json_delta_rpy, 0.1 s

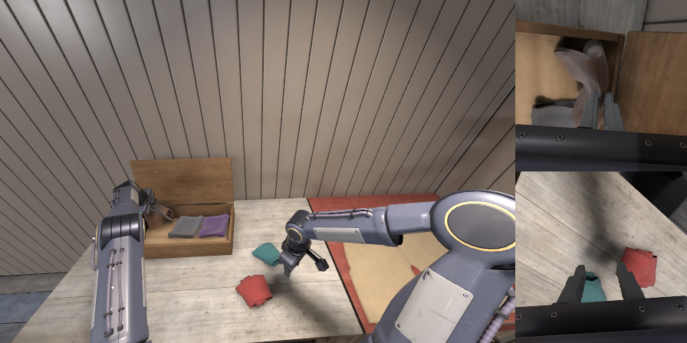R 361 -150 182, 0 0 -100, -65 76 0, 42. L 726 470 148, 45 -1 -89, 89 -1 45, 8. Base. Camera 62 -6 796, 83 -6 -56, -8 -100 0

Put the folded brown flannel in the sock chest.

{"left": {"position": {"x": -6.9, "y": -0.2, "z": -3.2}, "rotation": {"roll": 0.1, "pitch": 0.9, "yaw": 0.0}, "grip": 0.04}}
